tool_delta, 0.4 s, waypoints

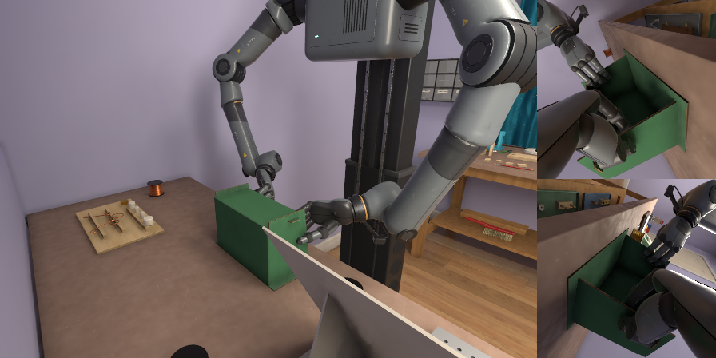R -75 359 775, -74 28 -61, 63 -1 -77, 0, tips 17 42 122, 24 55 123, 6 56 124, -13 56 121. L 62 359 604, -74 30 -60, 62 0 -78, 0, tips 16 -39 122, 24 -52 123, 6 -52 123, -13 -52 120. Base. Camera 445, -1 34 94, 100 2 0

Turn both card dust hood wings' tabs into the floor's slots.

R497499500500501500500t507530484i499484493m500491496r500497499 L497501499500500500501t507468483i499514493m500509496r501510495 B500500500
